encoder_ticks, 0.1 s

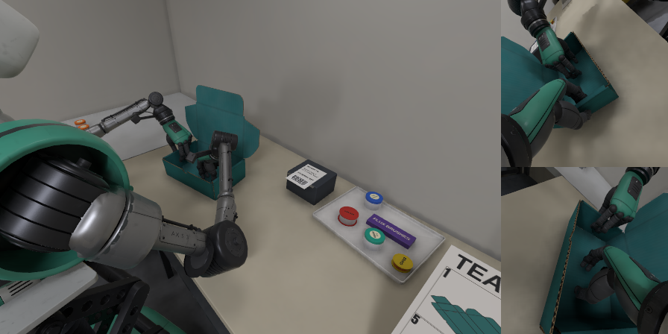R joints 42 23 -36 92 57 -75 -33, 518 -46 17, 1 0 -100, 36 93 0, 41, tips 14 19 124, 23 76 125, 6 74 125, -10 41 61, -21 40 55. L joints 54 22 -33 75 69 -92 -68, 546 114 42, 4 7 -100, 11 99 8, 5, tips 16 -39 122, 23 -59 124, 6 -59 123, -10 -43 54, -22 -41 51. Torso joints 221. Base. Camera -36 -558 576, 70 43 -57, 51 -86 -2
2526,2310,1637,3096,2702,1198,1670,41,14,19,124,23,76,125,6,74,125,-10,41,61,-21,40,55,2657,2297,1676,2898,2836,997,1270,5,16,-39,122,23,-59,124,6,-59,123,-10,-43,54,-22,-41,51,221,0,0,2048

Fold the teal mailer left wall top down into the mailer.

2519,2305,1633,3073,2703,1211,1652,26,15,26,124,23,72,125,6,72,125,-10,41,60,-21,40,54,2659,2289,1668,2855,2830,1003,1252,0,17,-52,118,22,-54,122,6,-53,121,-11,-43,56,-21,-41,51,219,0,0,2048
